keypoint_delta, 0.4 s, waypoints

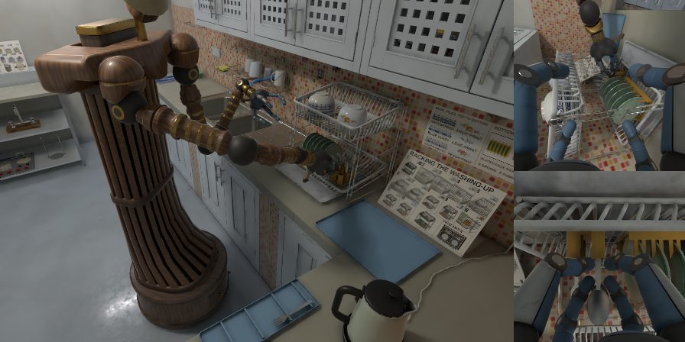R 386 859 1372, 71 52 48, -8 -61 79, 28, tips 0 -24 178, 24 0 179, 0 24 179, -24 0 179. L 90 658 1616, 62 32 -72, -72 59 -36, 130, tips 0 75 179, 74 0 179, 0 -75 179, -74 0 179. Base. Camera 980, 0 54 84, 100 0 0

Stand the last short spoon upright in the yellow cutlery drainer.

R496504497505493501504492500t500500500i501501501m500500500r500500500 L500500500497503499504498502t500500500i501500500m500500500r499500500 B500500500
